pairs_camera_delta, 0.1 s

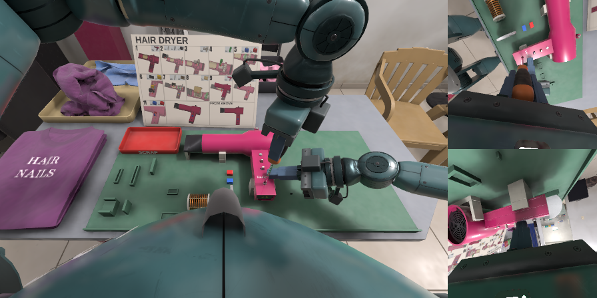R 124 63 481, -86 10 51, -27 76 -60, 0. L 105 -3 360, 0 62 79, 56 -65 51, 29. Base. Head 0 52. Camera 509, 0 -62 -78

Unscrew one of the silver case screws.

R: position x=+1 y=+2 z=+2 rotation rx=-0.3 ry=+0.3 rz=-0.3 | L: position x=+1 y=+0 z=+2 rotation rx=+0.0 ry=-18.3 rz=-23.8 grip=-29
